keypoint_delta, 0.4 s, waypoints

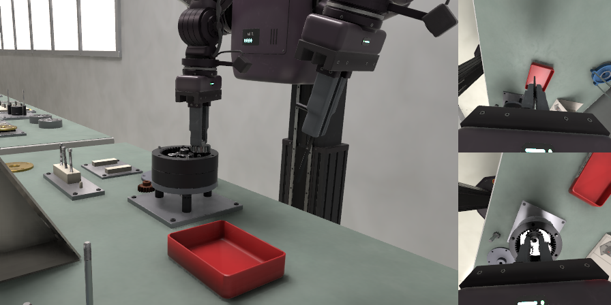R -53 149 775, 0 100 0, -35 0 -94, 16. L 107 70 482, -19 97 17, -66 0 -75, 5. Base. Camera 293, 1 22 98, 100 -4 0

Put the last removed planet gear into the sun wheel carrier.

R499505502494500484505500514 L500500500502500504496500497 B500500500
